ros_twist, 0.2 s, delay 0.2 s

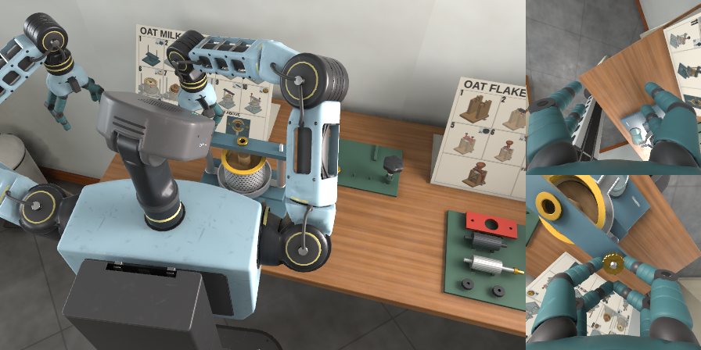R 406 35 246, 0 0 -100, -58 81 0, 22, tips 18 -19 130, 19 19 131, -19 5 126, -19 -6 126. L 402 329 270, 0 0 -100, 79 -61 0, 84, tips 18 50 131, 19 -50 131, -19 -50 131, -19 50 131. Base. Camera -347 -229 1083, 59 9 -80, 13 -99 -2

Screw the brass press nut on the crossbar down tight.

right_twist: {linear: {x: -0.002, y: -0.002, z: 0.000}, angular: {x: -0.01, y: -0.02, z: -0.11}}
right_gripper: {position: 0.007}
right_thumb: {thumb_x: 0.000, thumb_y: 0.000, thumb_z: 0.000}
right_index: {index_x: 0.000, index_y: 0.000, index_z: 0.000}
right_middle: {middle_x: 0.000, middle_y: 0.000, middle_z: 0.000}
right_ring: {ring_x: 0.000, ring_y: 0.000, ring_z: 0.000}
left_twist: {linear: {x: 0.000, y: 0.000, z: 0.000}, angular: {x: 0.00, y: 0.00, z: 0.00}}
left_gripper: {position: 0.083}
left_thumb: {thumb_x: 0.000, thumb_y: 0.000, thumb_z: 0.000}
left_index: {index_x: 0.000, index_y: 0.000, index_z: 0.000}
left_middle: {middle_x: 0.000, middle_y: 0.000, middle_z: 0.000}
left_ring: {ring_x: 0.000, ring_y: 0.000, ring_z: 0.000}
cmd_vel: {linear: {x: 0.000, y: 0.000}, angular: {z: 0.00}}
